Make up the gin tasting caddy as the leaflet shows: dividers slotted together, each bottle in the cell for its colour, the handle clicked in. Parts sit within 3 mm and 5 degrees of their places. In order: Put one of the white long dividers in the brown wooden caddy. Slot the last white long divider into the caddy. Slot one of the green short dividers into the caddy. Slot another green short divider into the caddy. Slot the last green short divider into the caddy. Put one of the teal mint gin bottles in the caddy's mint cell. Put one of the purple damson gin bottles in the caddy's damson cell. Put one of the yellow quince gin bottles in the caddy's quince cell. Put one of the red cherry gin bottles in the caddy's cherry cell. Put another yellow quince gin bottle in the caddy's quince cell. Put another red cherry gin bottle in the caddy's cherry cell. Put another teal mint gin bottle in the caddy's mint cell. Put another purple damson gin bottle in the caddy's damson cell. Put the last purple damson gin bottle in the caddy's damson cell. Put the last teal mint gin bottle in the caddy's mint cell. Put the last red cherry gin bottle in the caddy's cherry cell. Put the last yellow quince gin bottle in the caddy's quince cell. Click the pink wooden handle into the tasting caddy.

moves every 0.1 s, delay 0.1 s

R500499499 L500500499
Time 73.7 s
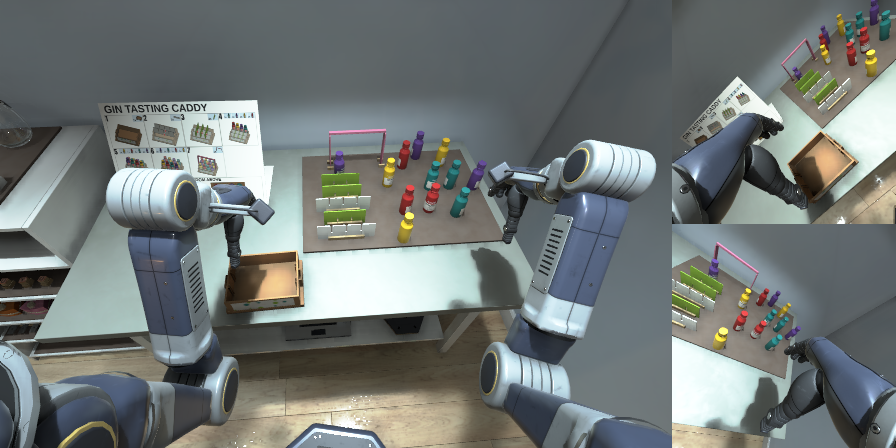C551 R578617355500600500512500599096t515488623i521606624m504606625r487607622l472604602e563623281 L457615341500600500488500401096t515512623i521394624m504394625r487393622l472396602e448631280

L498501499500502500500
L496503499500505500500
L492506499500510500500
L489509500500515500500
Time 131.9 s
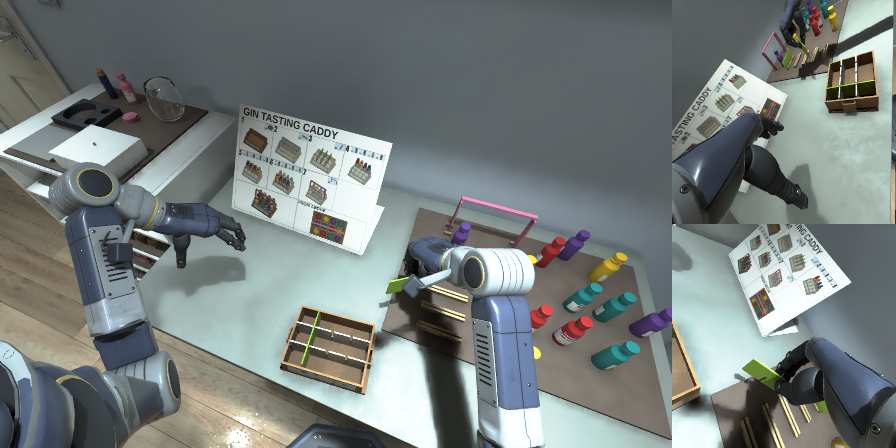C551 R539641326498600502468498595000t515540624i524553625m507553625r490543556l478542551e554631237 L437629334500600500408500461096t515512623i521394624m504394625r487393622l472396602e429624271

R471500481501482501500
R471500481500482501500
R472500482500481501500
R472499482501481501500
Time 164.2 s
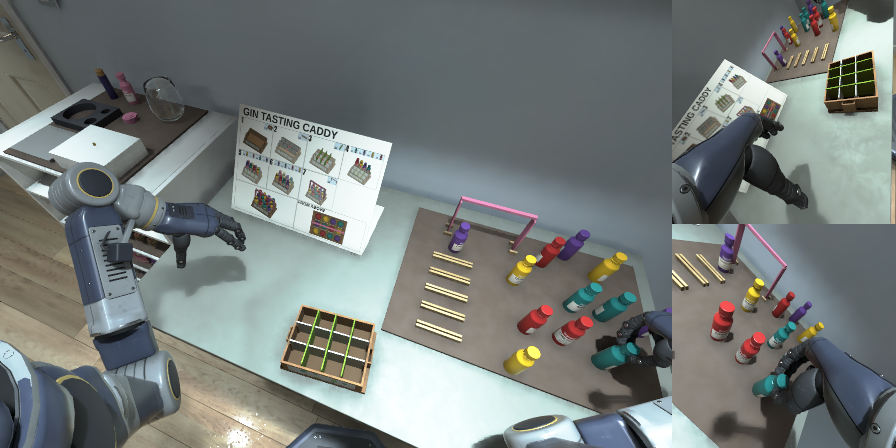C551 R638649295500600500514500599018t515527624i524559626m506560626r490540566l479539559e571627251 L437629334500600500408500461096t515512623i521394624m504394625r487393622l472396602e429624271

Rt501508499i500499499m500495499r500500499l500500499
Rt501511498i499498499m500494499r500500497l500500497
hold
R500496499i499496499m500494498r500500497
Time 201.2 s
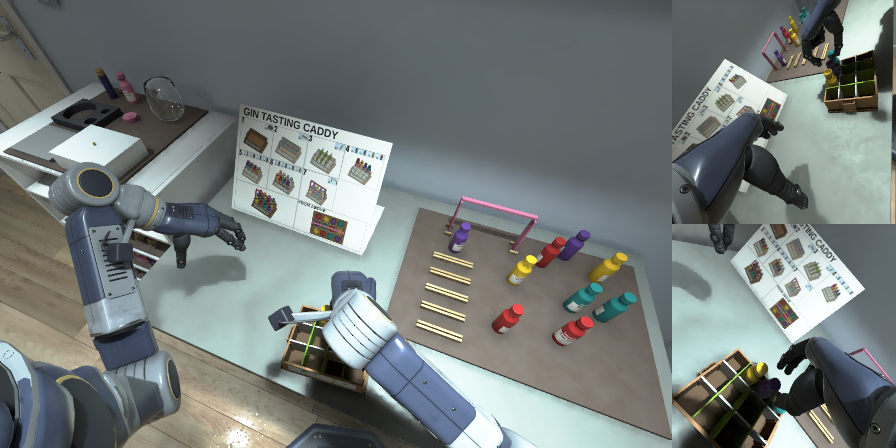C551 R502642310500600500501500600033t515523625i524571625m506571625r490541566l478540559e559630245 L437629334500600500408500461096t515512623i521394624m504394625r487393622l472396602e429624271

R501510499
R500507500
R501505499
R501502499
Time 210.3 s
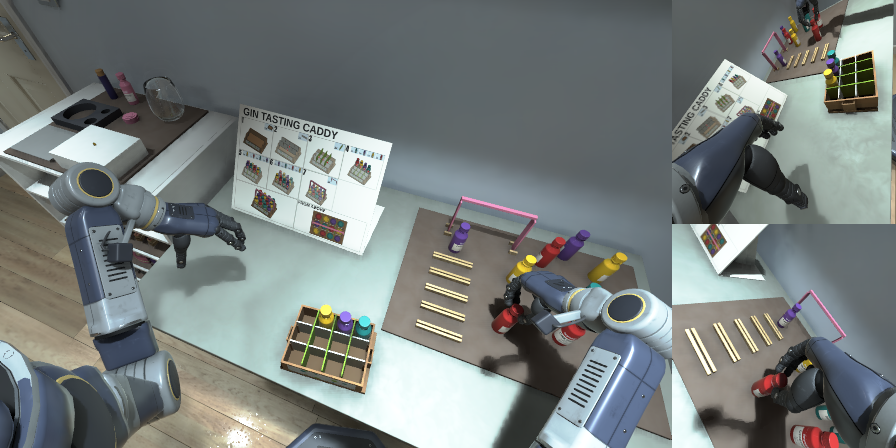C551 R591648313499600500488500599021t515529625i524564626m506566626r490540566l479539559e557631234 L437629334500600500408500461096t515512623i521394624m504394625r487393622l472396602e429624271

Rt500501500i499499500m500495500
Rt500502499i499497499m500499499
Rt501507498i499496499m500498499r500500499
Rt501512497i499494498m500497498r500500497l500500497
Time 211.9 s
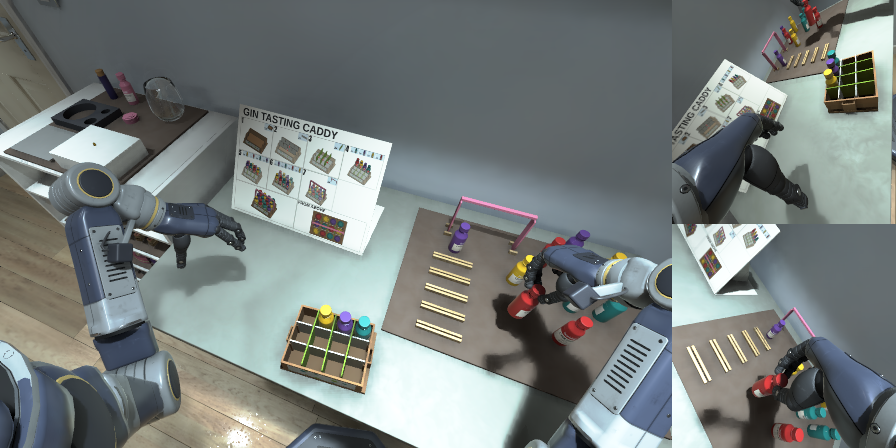C551 R591625313500600500488500599016t515531625i524561626m507562625r490541558l479540552e570629243 L437629334500600500408500461096t515512623i521394624m504394625r487393622l472396602e429624271

R468483498500495500500
R458492498500494500500t502511497r499501499l500501499
R453498499500493500500
R452500500500492501500
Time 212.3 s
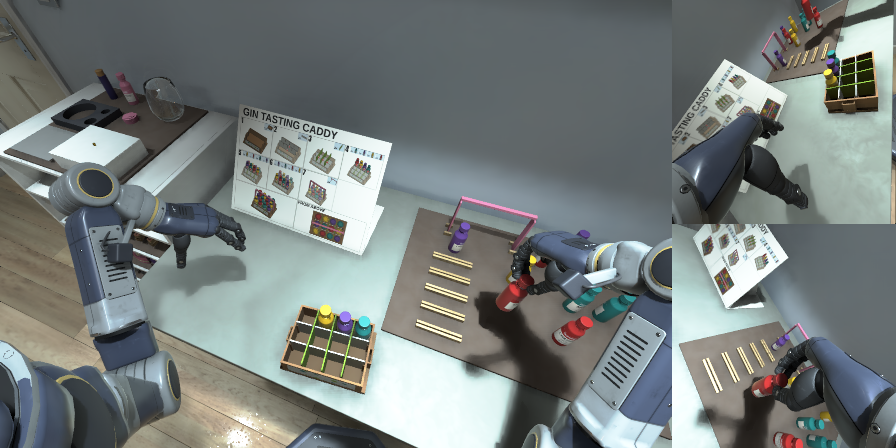C551 R579617313500600500482500598016t515531625i524561626m506562625r490542556l478542551e572628246 L437629334500600500408500461096t515512623i521394624m504394625r487393622l472396602e429624270

R452500501500492501500
R452500501500492500500
R452500500500493500500
R453500499500493501500
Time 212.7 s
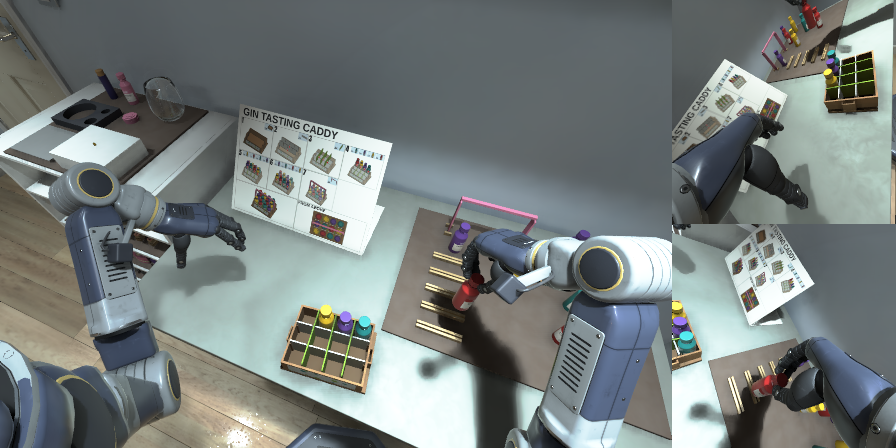C551 R558617313500600500470500595016t515531625i524561626m507562625r489542556l478542551e568629247 L437629334500600500408500461096t515512623i521394624m504394625r487393622l472396602e429624271

R453500499501493501500
R453499500501493500500
R452499501500492500500
R451498500500492501500e501494521
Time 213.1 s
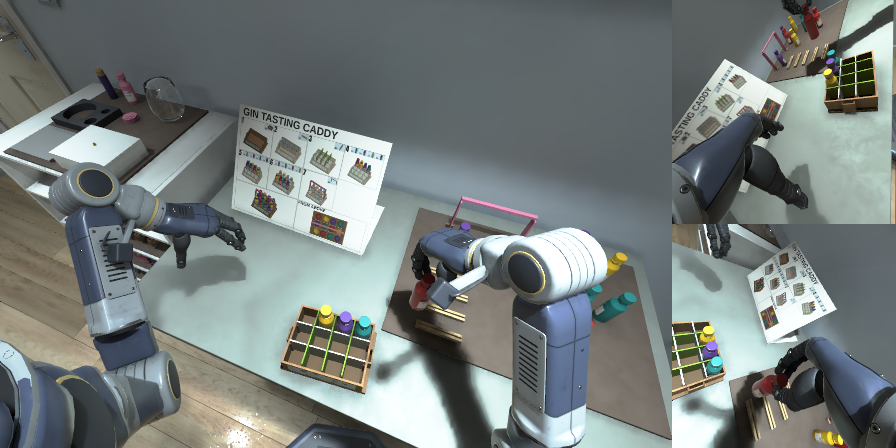C551 R537617314500600500460500592015t515531625i524561626m507562625r489542556l478542551e565629250 L437629334500600500408500461096t515512623i521394624m504394625r487393622l472396602e429624271

R451498499500493501500
R453499499500493501500
R453499499500492501500
R452499499500493501500
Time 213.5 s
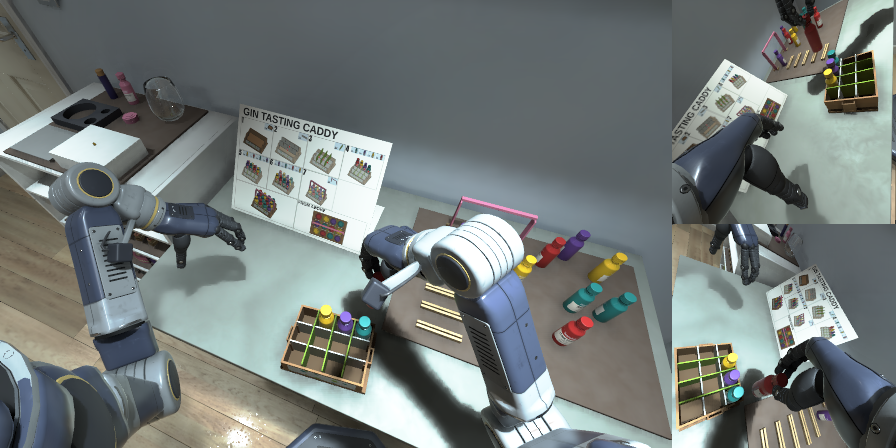C551 R515617314500600500450500587015t515531625i524561626m506562625r489542556l478542551e564626259 L437629334500600500408500461096t515512623i521394624m504394625r487393622l472396602e429624270

R451499499501493501500
R451498500501493500500
R458502500500493500500
R470510499500495501500
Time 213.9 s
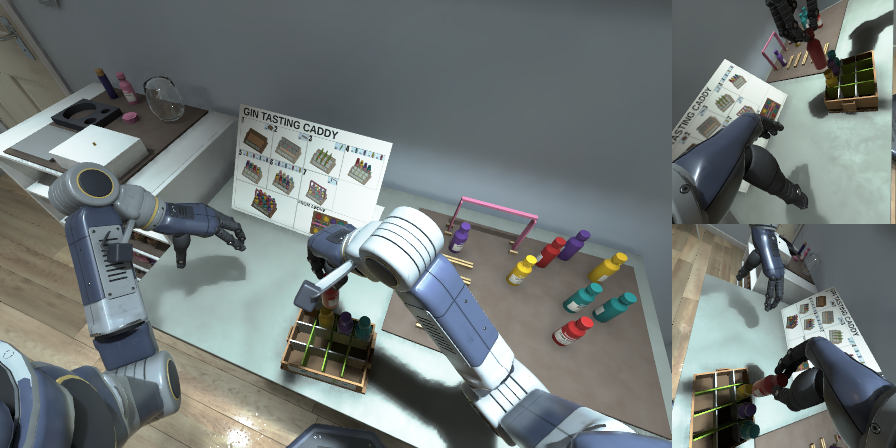C551 R494617314500600500441500581015t515531625i524561626m506562625r489542556l478542551e558621270 L437629334500600500408500461096t515512623i521394624m504394625r487393622l472396602e429624270

R483517499500497501500
R494519500
R500519500
R502517499501500501500
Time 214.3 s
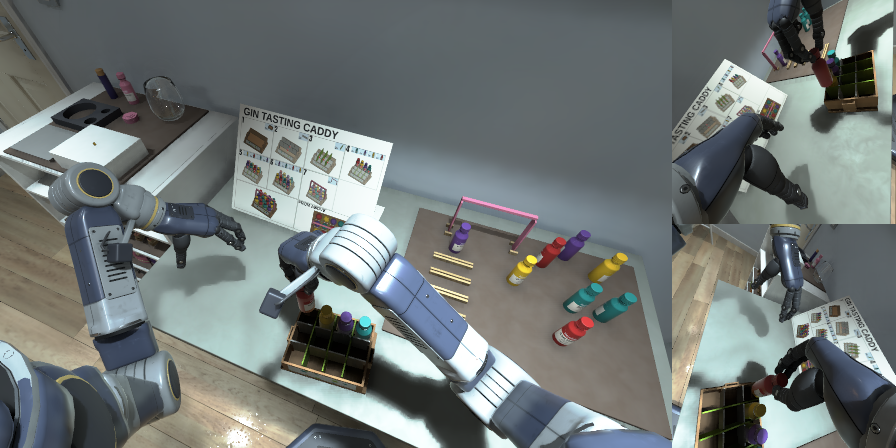C551 R485623314500600499437501577015t515531625i524561626m506562625r489542556l478542551e556621270 L437629334500600500408500461096t515512623i521394624m504394625r487393622l472396602e429624270

R501514499
R501510499
R501506498
hold
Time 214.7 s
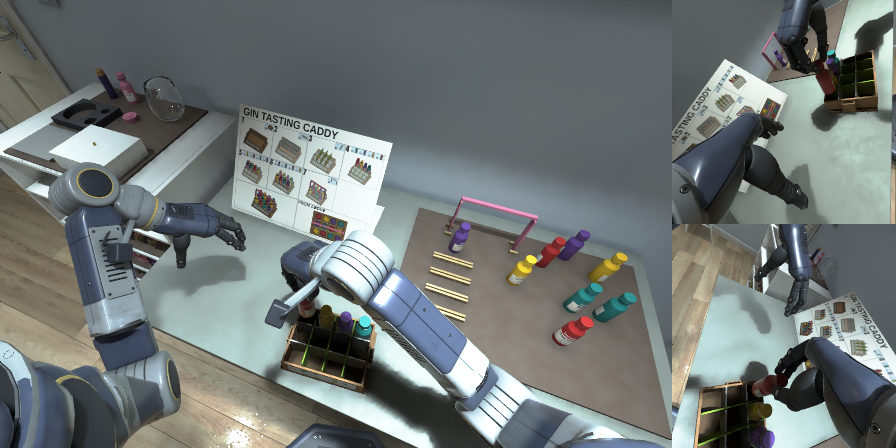C551 R484630314499600500437500577015t515531625i524561626m506562625r489542556l478542551e557624264 L437629334500600500408500461096t515512623i521394624m504394625r487393622l472396602e429624270

hold
hold
R501500499
R501501499
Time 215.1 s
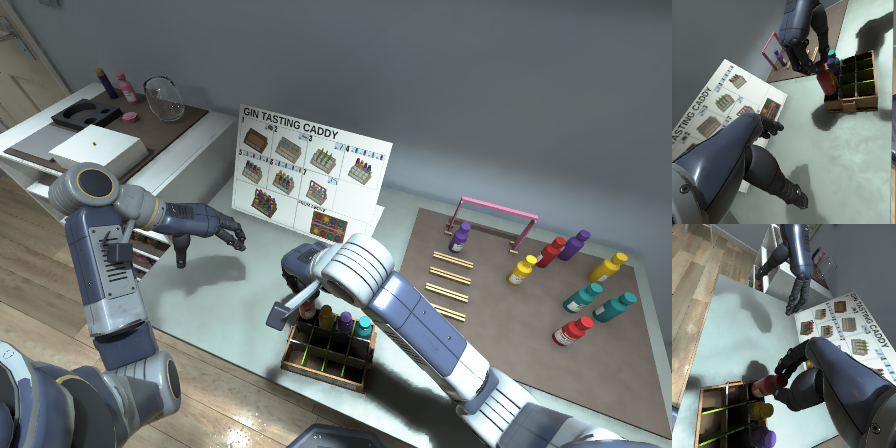C551 R485631314499600500437500577015t515531625i524561626m506562625r489542556l478542551e557625264 L437629334500600500408500461096t515512623i521394624m504394625r487393622l472396602e429624270

R501503498500500499500
R501505498
R501507498
R501508499
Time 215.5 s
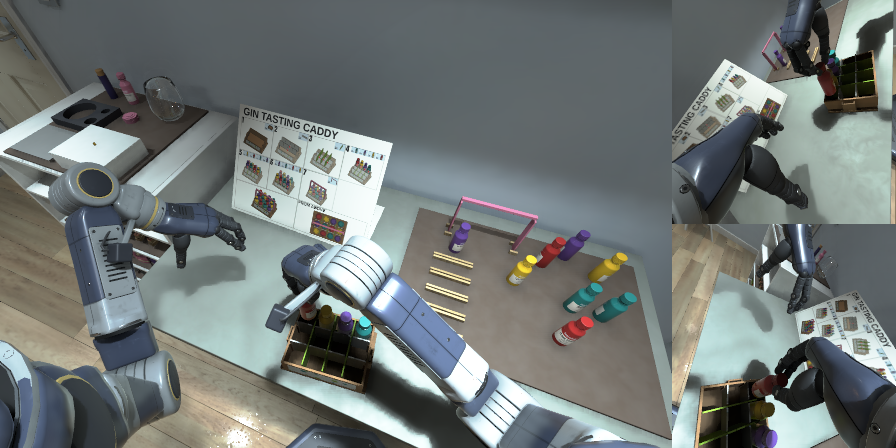C551 R485632314500600500437500577015t515531625i524561626m506562625r489542556l478542551e557625263 L437629334500600500408500461096t515512623i521394624m504394625r487393622l472396602e429624270

R500511499
R500514498
R500516498
R500517499
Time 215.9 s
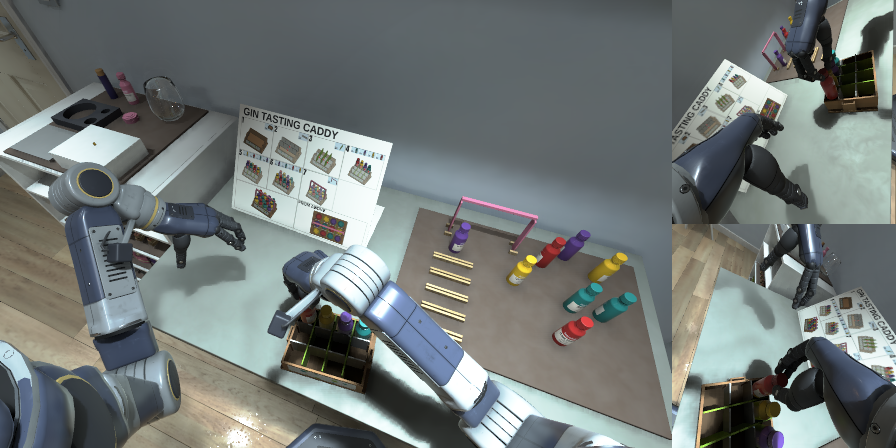C551 R484637314500600500437500577015t515531625i524561626m506562625r489542556l478542551e558627259 L437629334500600500408500461096t515512623i521394624m504394625r487393622l472396602e429624270

R501515499
R502513499
R502509499
R501506499
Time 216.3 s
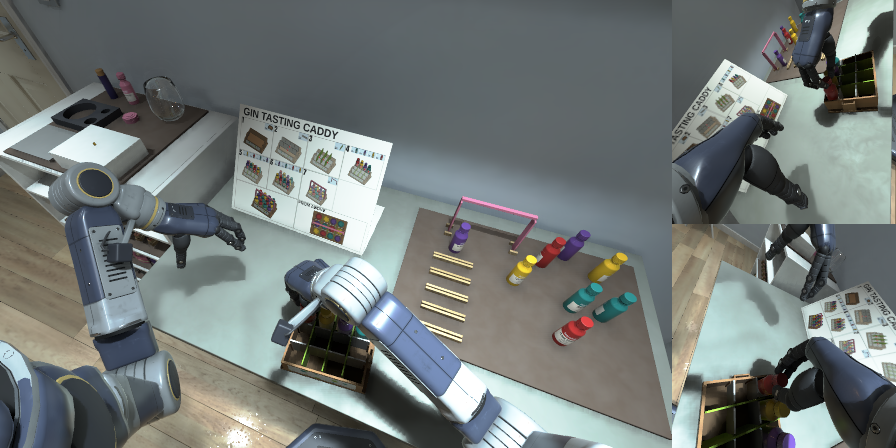C551 R485644314500600500437500577015t515531625i524561626m506562625r489542556l478542551e558628254 L437629334500600500408500461096t515512623i521394624m504394625r487393622l472396602e429624270

R500504499
R500502499
R501501499
hold
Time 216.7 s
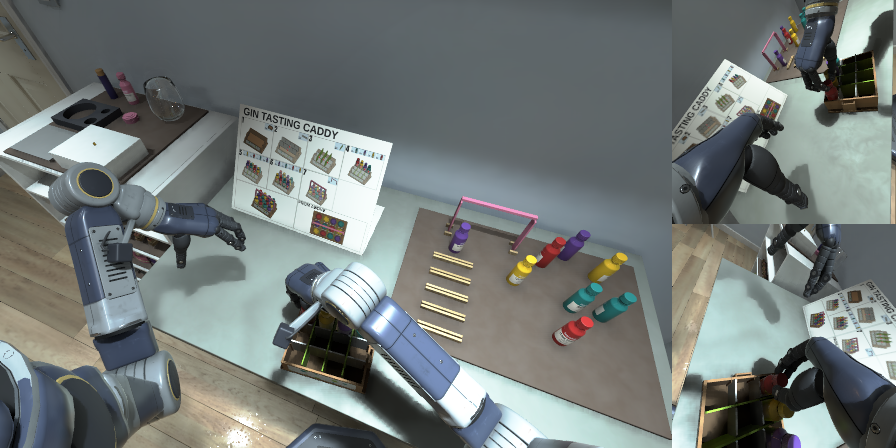C551 R484647314500600500437500577015t515531625i524561626m506562625r489542556l478542551e558629253 L437629334500600500408500461096t515512623i521394624m504394625r487393622l472396602e429624271

R501499499
hold
Rt501508498i499496499m499497499r500501500
Rt500503500i500499500m500499500r500501500
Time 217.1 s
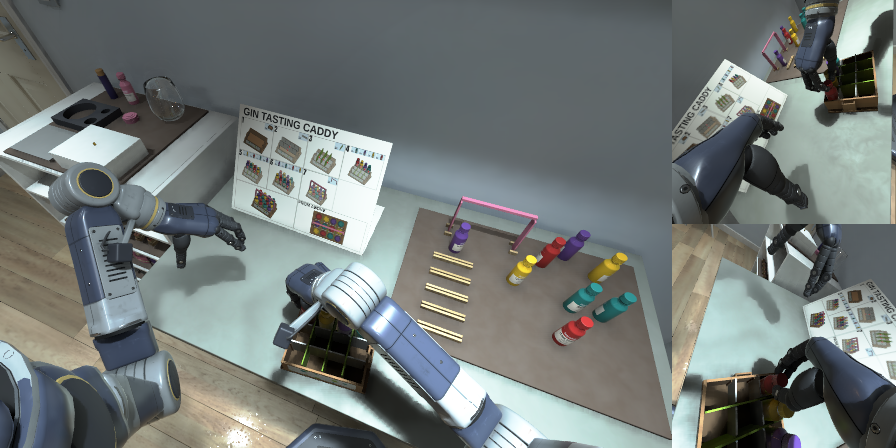C551 R485647314500600500437500577015t515531625i524561626m506562625r489542556l478542551e558629253 L437629334500600500408500461096t515512623i521394624m504394625r487393622l472396602e429624271

Rt500499500i500501500m500501500r500499500
Rt500498500i500502500m501502500r500499500
Rt500497500i500503500m500503500
Rt500496500i500504500m500504500
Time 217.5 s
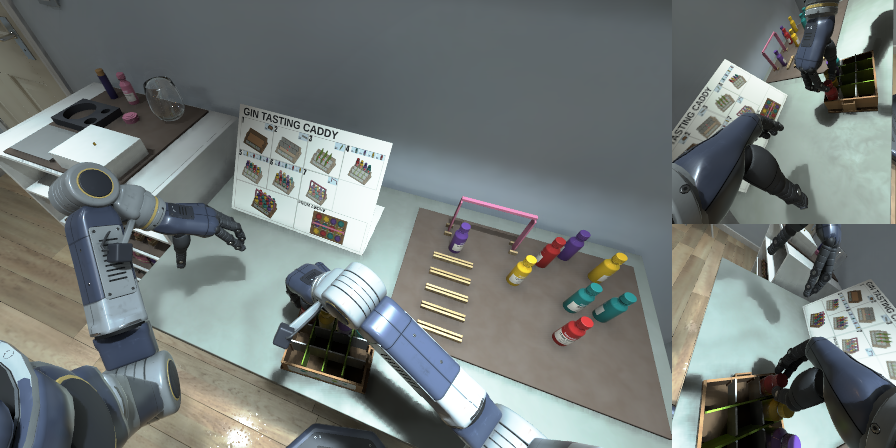C551 R485647314500600500437500577019t515529625i524562626m506564625r490542556l478542551e558629253 L437629334500600500408500461096t515512623i521394624m504394625r487393622l472396602e429624271

Rt500495500i500507500m500506500r500499502l500498503
Rm500504500r500499506l500499503
Rl501498506
Rl501499503
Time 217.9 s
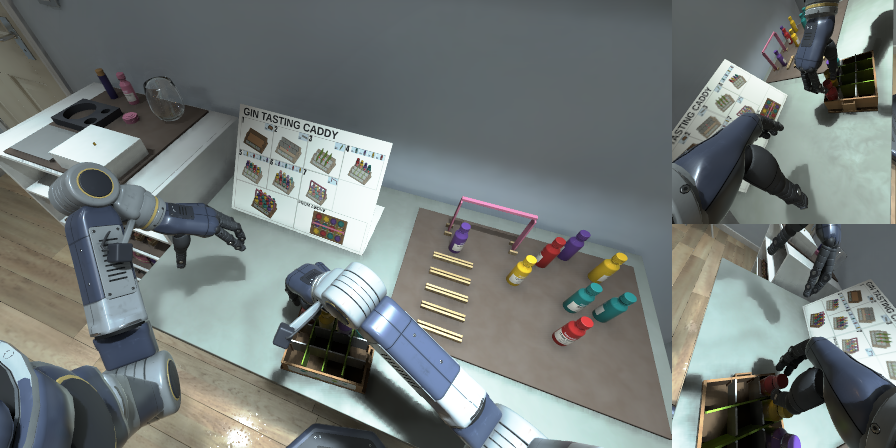C551 R485647314500600500437500577029t515525625i524569626m507569625r490541558l478541553e558629253 L437629334500600500408500461096t515512623i521394624m504394625r487393622l472396602e429624271

Rr500500502
Rr500500502l500500502
Rr500500502
Rr500500502
Rr500500502l500500502
Rr500500502
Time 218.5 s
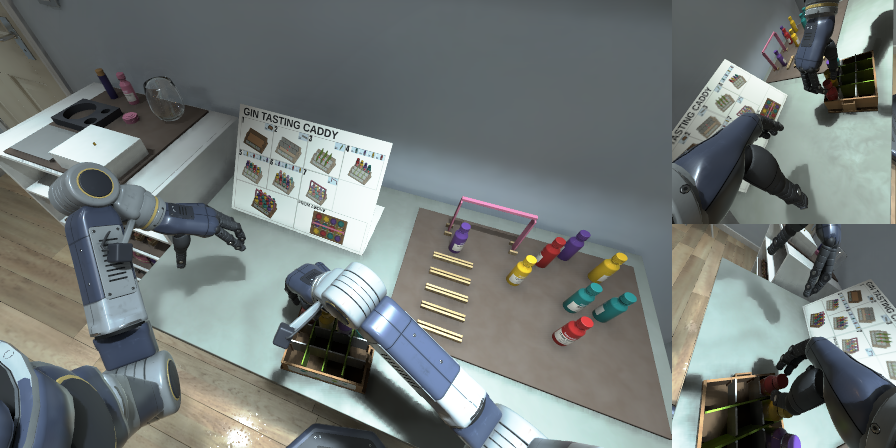C551 R485647314500600500437500577031t515524625i524570626m506570625r490541564l478540558e558629253 L437629334500600500408500461096t515512623i521394624m504394625r487393622l472396602e429624271

R501496499
R501490499l501499501e503497509
R501482499
R504476500
R517479502500503500500
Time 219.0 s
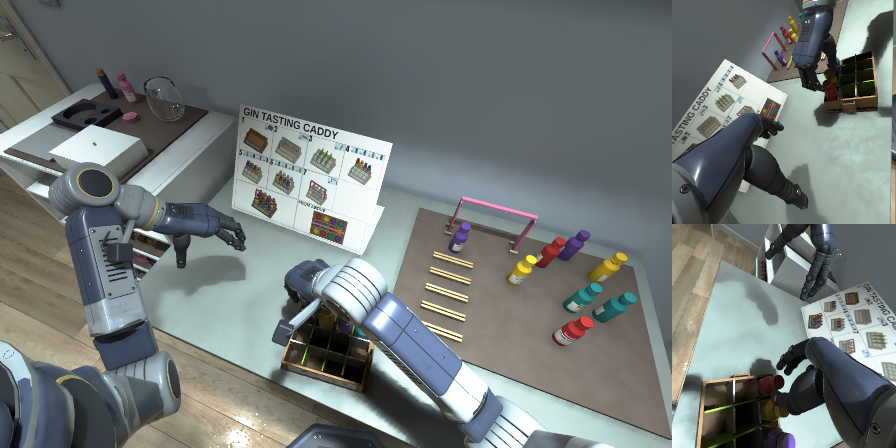C551 R485643314500600500437500577031t515524625i524570626m506570625r490541566l479539560e559628256 L437629334500600500408500461096t515512623i521394624m504394625r487393622l472396602e429624271

R532486505500505500500
R543493508500507500500
R549498510500508500500m500501500
R550500511500508500500
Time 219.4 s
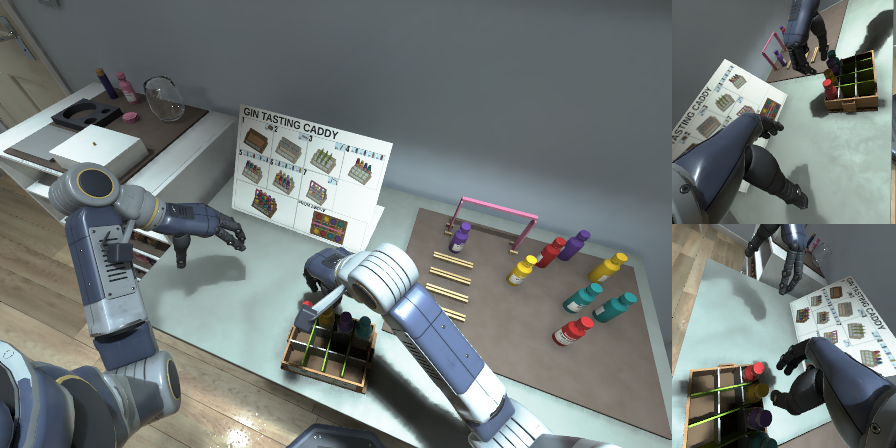C551 R497636317500600500442500582031t515524625i524570626m506570625r490541566l479539560e561628253 L437629334500600500408500461096t515512623i521394624m504394625r487393622l472396602e429624270

R550500511500508500500t500499500
R550499511500509499500
R550499511500509499500i499501500m500501500
R550499511500508500500
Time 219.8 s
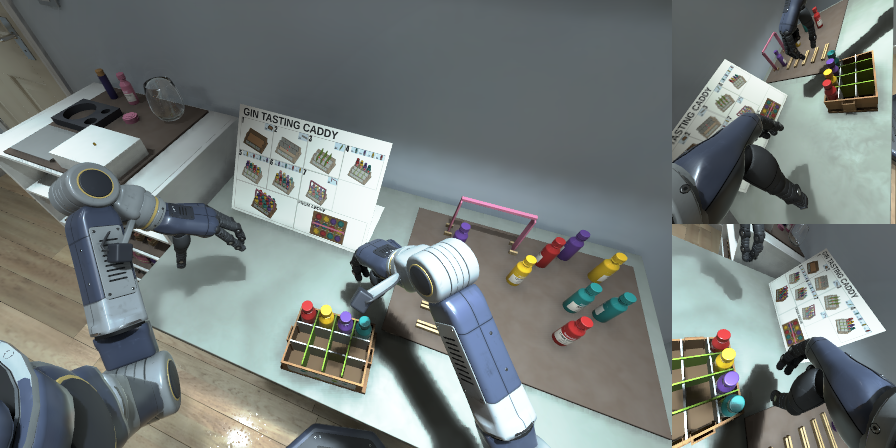C551 R518636322500600500453500588032t514523625i524570626m507570625r490541566l479539560e562630245 L437629334500600500408500461096t515512623i521394624m504394625r487393622l472396602e429624271

R550499511500508500500t501499500
R550500511500509500500
R550500510500509499500i500501500
R550499510500508499500
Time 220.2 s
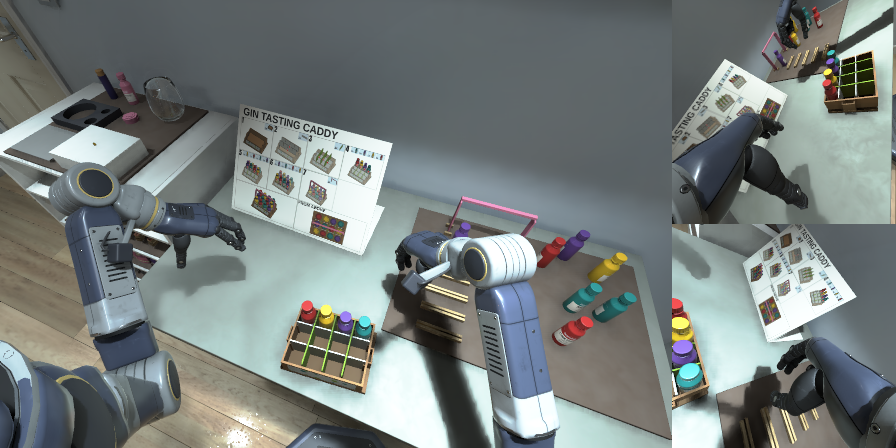C551 R540636327499600500465500594034t515523625i523571626m507571625r490541566l479539560e562630243 L437629334500600500408500461096t515512623i521394624m504394625r487393622l472396602e429624271

R549498510500508500500t500499500m500501500
R550497510500508500500
R550497510500509500500e516495509
R548498511501509500500e517495509
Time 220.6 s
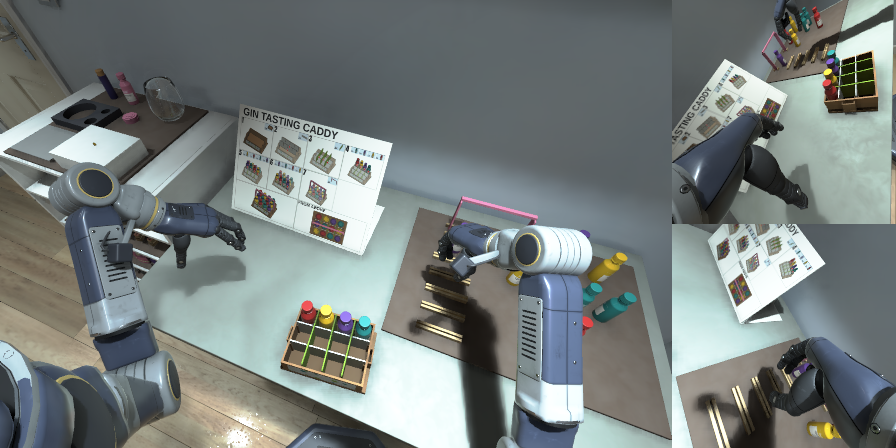C551 R562636332499600500477500597035t515522625i523572626m507572625r490541566l479539560e566629245 L437629334500600500408500461096t515512623i521394624m504394625r487393622l472396602e429624271

R547500511501508499500i500501500
R547500511500508499500
R548499511500509500500t500499500m500501500
R549499510500509500500
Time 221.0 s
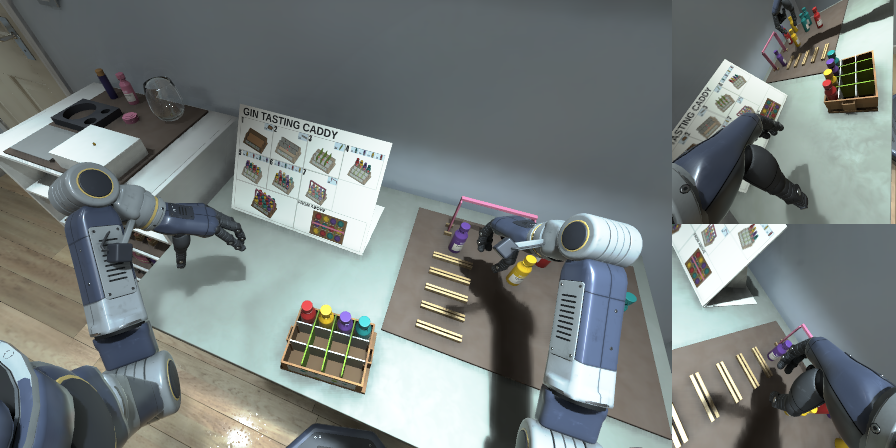C551 R583635337500600500489500599036t515522625i523572626m507572625r490541566l479539560e573627250 L437629334500600500408500461096t515512623i521394624m504394625r487393622l472396602e429624271

R548500509500508499500
R543504508501507499500
R537509507501507500500
R522516504
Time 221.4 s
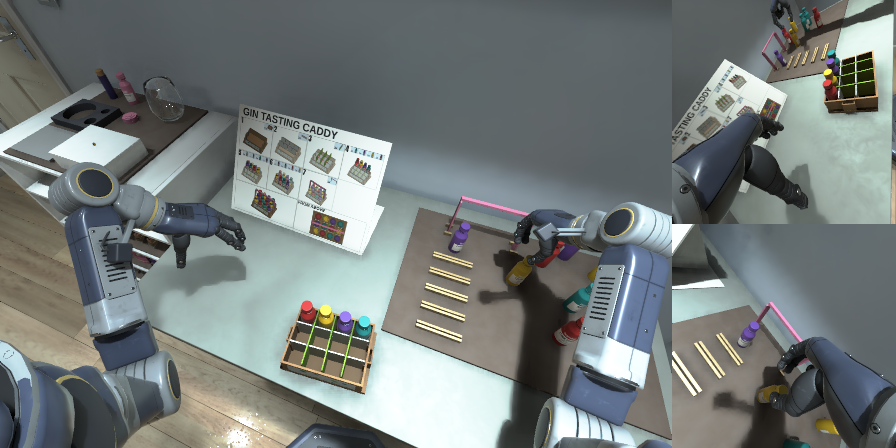C551 R603636342500600500501500600037t515521625i523573626m507573626r490541566l479539560e580623254 L437629334500600500408500461096t515512623i521394624m504394625r487393622l472396602e429624270

R509519501
R502519499
R500516499
R500512499
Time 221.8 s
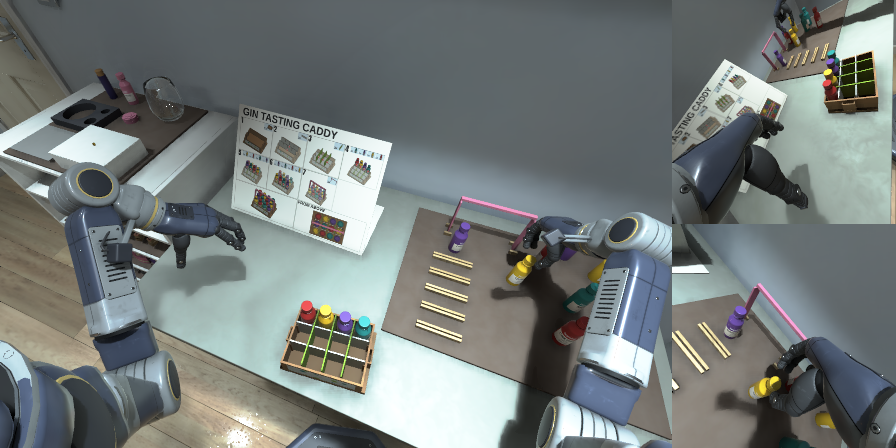C551 R609644343499600500505500600037t515521625i523573626m507573626r490541566l479539560e580623254 L437629334500600500408500461096t515512623i521394624m504394625r487393622l472396602e429624270

R500508499
R500504499
hold
hold
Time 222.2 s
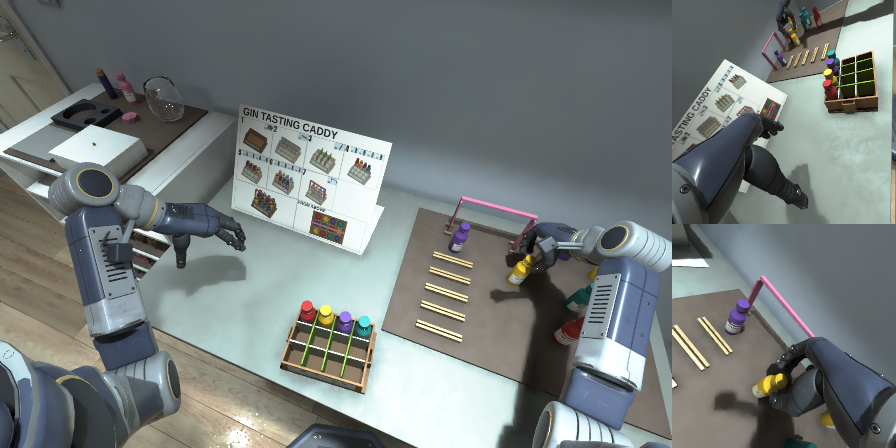C551 R610648343499600500505500600037t515521625i523573626m507573626r490541566l479539560e579624253 L437629334500600500408500461096t515512623i521394624m504394625r487393622l472396602e429624270

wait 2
Rt500506500i500494500m500495500
Ri500493500
Rt500506500i500493500m500494500
Rt500506500i500493500m500494500
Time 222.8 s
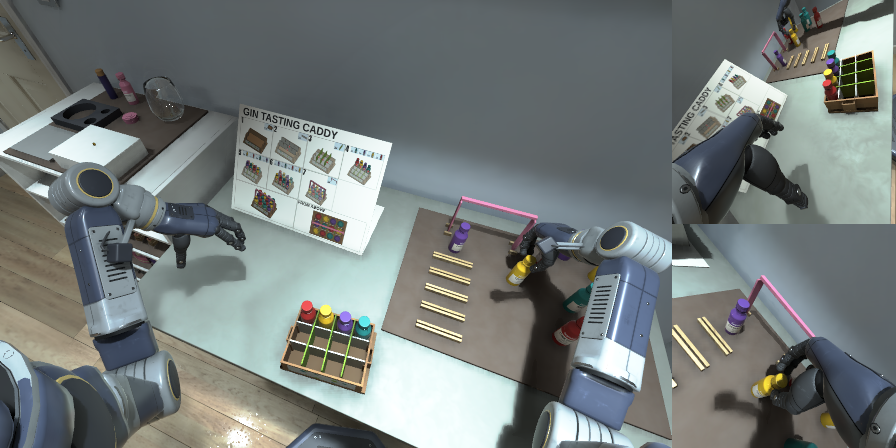C551 R610648343500600500505500600028t515526625i523567626m507569626r490541566l479539560e579624253 L437629334500600500408500461096t515512623i521394624m504394625r487393622l472396602e429624270

Rt500505500i500493500m500494500
Rt500505500i500493500m500494500
Rt500501499i500497499m500494499
Rm500494500
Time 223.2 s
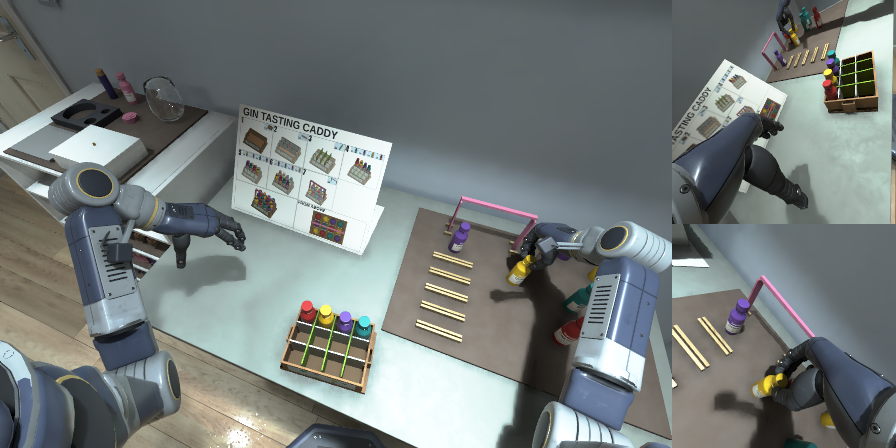C551 R610648343500600500505500600018t515529625i524561627m507562626r490541566l479539560e579624253 L437629334500600500408500461096t515512623i521394624m504394625r487393622l472396602e429624270

Rt500506498i500495498m500499499
Rt501512498i499494499m500498499r500500498l500501498
Rt501512498r500500497l500500497
hold
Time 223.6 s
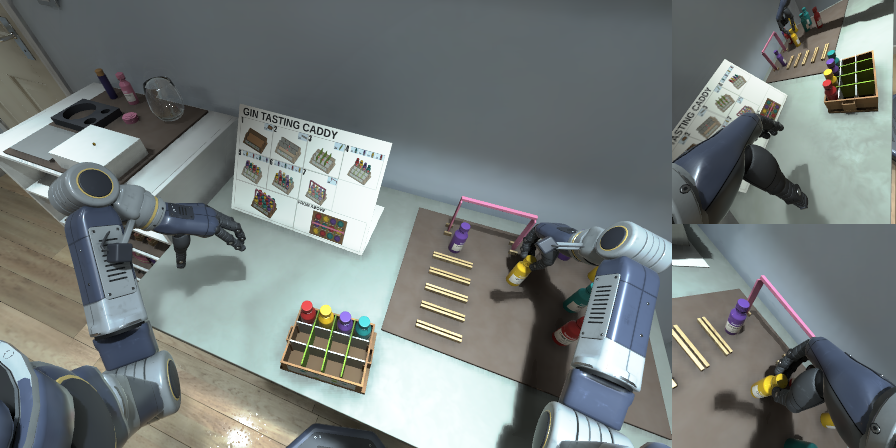C551 R610648343500600500505500600016t515530625i524560626m507561626r490541565l479539559e579624253 L437629334500600500408500461096t515512623i521394624m504394625r487393622l472396602e429624270

Ri499493498m499496498r500500497l501500497
Rr500500497
hold
R500499499r500500497l500500498
R500493499l500500498
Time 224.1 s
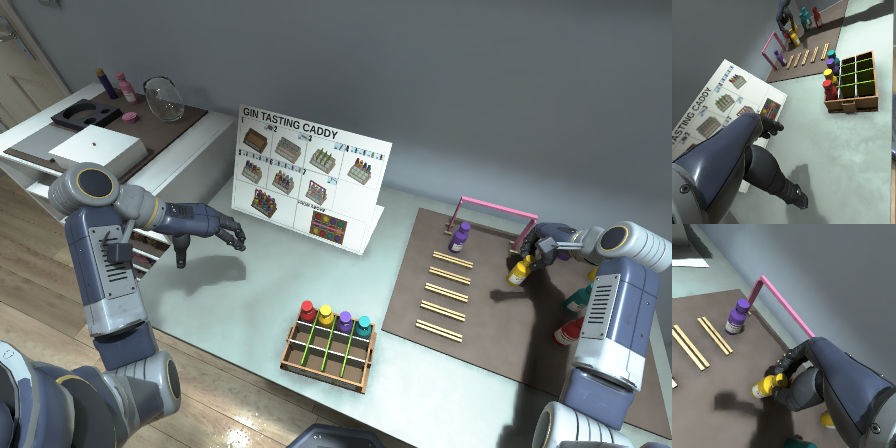C551 R610648343499600500505500600016t515530625i524560626m506561625r490541561l479539555e579624253 L437629334500600500408500461096t515512623i521394624m504394625r487393622l472396602e429624270

R500485499t501511497r500501497l500500498
R500475498l500501498
R499467498r500501498
R499465498t502512497i498492498r500501498
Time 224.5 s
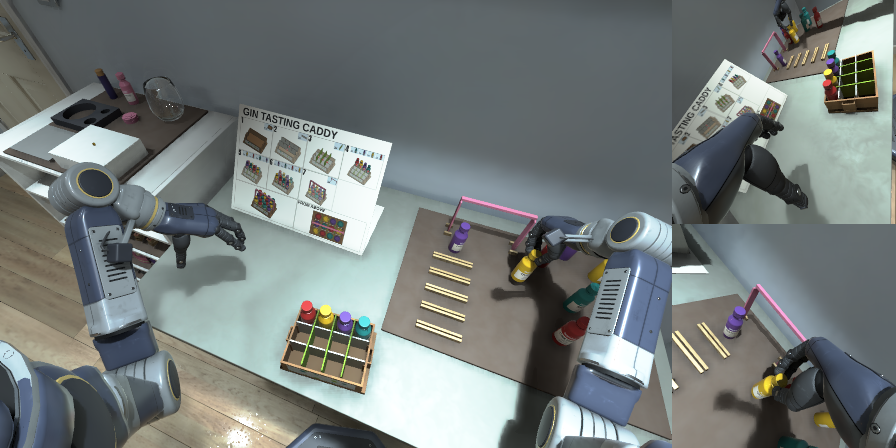C551 R610640343500600500505500600015t515530625i524560626m506561625r490541558l479540552e580623254 L437629334500600500408500461096t515512623i521394624m504394625r487393622l472396602e429624270

R500465499i498492497m500496498l500501499e514490510
R500465499r500501499e515488510
R499466497r500501499l500501499
R488471493500498500500
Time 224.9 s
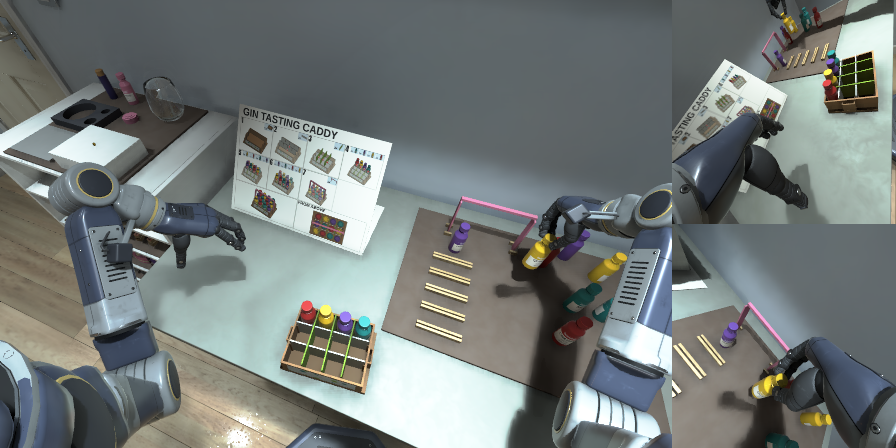C551 R610625343500600501505499600015t515530625i524560626m506561625r490542556l478541551e585619258 L437629334500600500408500461096t515512623i521394624m504394625r487393622l472396602e429624270

R475478488500495500500
R463487483500492500500
R457495480500491500500
R455499478500490500500
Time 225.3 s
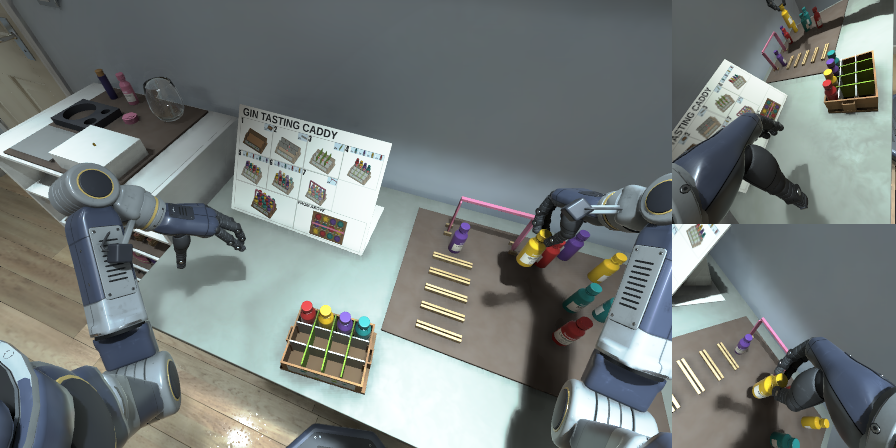C551 R598618337500600501496499600015t515530625i524560626m506561625r490543556l478542551e585619259 L437629334500600500408500461096t515512623i521394624m504394625r487393622l472396602e429624270

R455500478500490500500
R455500478500490500500
R455500478500490500500
R455499478500490501500
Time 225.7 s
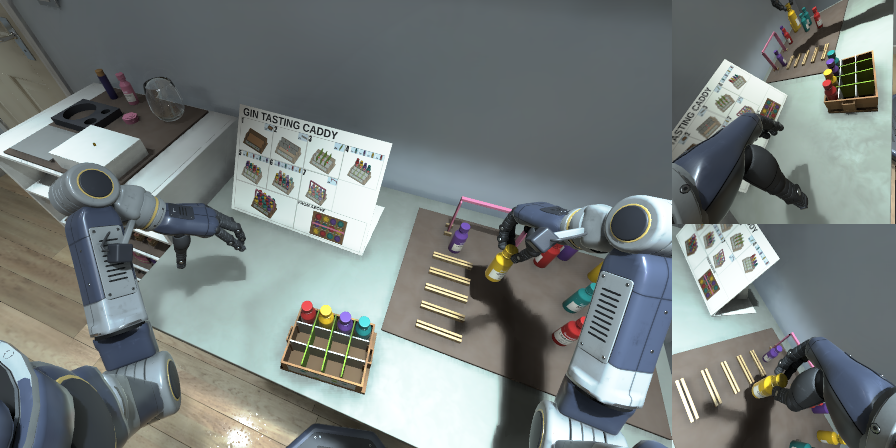C551 R578618328501600502482499598015t515530625i524560626m506561625r490543556l478542551e578624254 L437629334500600500408500461096t515512623i521394624m504394625r487393622l472396602e429624270

R456499479500491501500
R457499479500490500500
R457499479500490500500
R457500479500491500500
